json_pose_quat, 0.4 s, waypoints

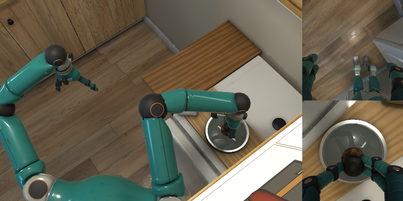R 414 -432 936, 1 0 -100, 100 6 1, 29, tips 0 -23 145, 12 23 146, -12 23 146. L 494 184 1064, 0 0 -100, 0 -100 0, 126, tips 0 75 145, 12 -74 147, -12 -74 147. Base. Camera -41 -253 2141, 42 11 -90, 10 -99 -8
{"right": {"position": [0.414, -0.432, 0.936], "rotation": [0.002, 0.685, 0.729, 0.002], "gripper": 0.029, "thumb": [0.000, -0.023, 0.145], "index": [0.012, 0.023, 0.146], "middle": [-0.012, 0.023, 0.146]}, "left": {"position": [0.494, 0.184, 1.064], "rotation": [0.001, 1.000, 0.000, 0.000], "gripper": 0.126, "thumb": [0.000, 0.075, 0.145], "index": [0.012, -0.074, 0.147], "middle": [-0.012, -0.074, 0.147]}, "base": [0.000, 0.000, 0.000]}

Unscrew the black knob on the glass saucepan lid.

{"right": {"position": [0.416, -0.434, 0.933], "rotation": [0.002, 0.288, 0.958, 0.001], "gripper": 0.015, "thumb": [0.000, 0.001, 0.134], "index": [0.012, 0.003, 0.139], "middle": [-0.012, 0.003, 0.139]}, "left": {"position": [0.495, 0.184, 1.064]}}
